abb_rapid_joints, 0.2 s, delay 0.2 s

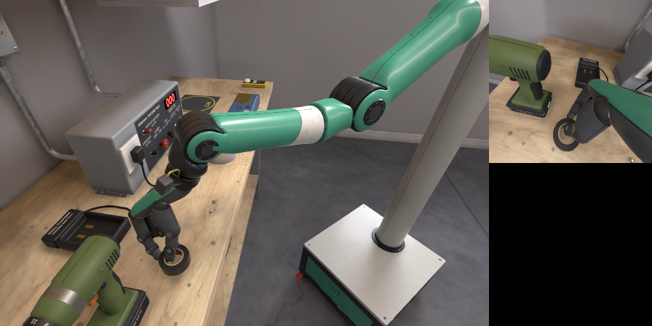R joints 7 51 48 -7 -72 54, 907 -93 963, 11 37 -92, 59 -77 -24, 1, tips 22 43 153, 24 73 155, 9 55 82. Camera 935 260 1428, -44 -66 -60, -83 56 -1
MoveAbsJ [7.5,51.1,47.8,-6.9,-71.5,53.9], vmax, fine, tool0;
g_MoveTo 0.7;
Set_thumb [21.6,43.0,152.7];
Set_index [24.0,72.8,155.0];
Set_middle [8.7,55.5,82.1];

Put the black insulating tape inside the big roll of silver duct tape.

MoveAbsJ [7.5,51.3,47.8,-6.7,-71.9,53.8], vmax, fine, tool0;
g_MoveTo 0.0;
Set_thumb [22.5,46.6,152.0];
Set_index [25.1,68.7,153.9];
Set_middle [8.7,54.7,83.1];
